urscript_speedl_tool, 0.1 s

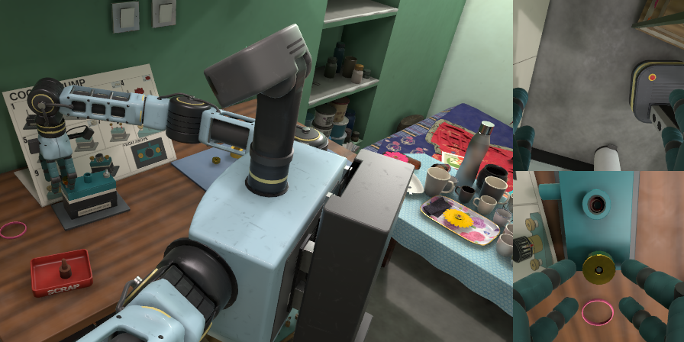R -402 695 945, 0 100 1, 58 0 -82, 36, tips 19 -26 131, 19 26 131, -19 26 131, -19 -26 131. L -400 590 313, 0 100 0, 44 0 90, 112, tips 19 66 131, 19 -66 131, -19 -66 131, -19 66 131. Base. Camera 811, 6 55 84, 99 -11 0

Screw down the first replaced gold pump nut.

speedl(in_tool([0.002, 0.032, -0.003, 0.02, 0.00, -1.75]), a=5) # right
rq_move(173) # right
set_thumb([0.000, 0.000, 0.000]) # right
set_index([0.000, 0.000, 0.000]) # right
set_middle([0.000, 0.000, 0.000]) # right
set_ring([0.000, 0.000, 0.000]) # right
speedl(in_tool([0.000, 0.000, 0.000, 0.00, 0.00, 0.00]), a=5) # left
rq_move(0) # left
set_thumb([0.000, 0.000, 0.000]) # left
set_index([0.000, 0.000, 0.000]) # left
set_middle([0.000, 0.000, 0.000]) # left
set_ring([0.000, 0.000, 0.000]) # left
set_base([0.000, 0.000, 0.00])
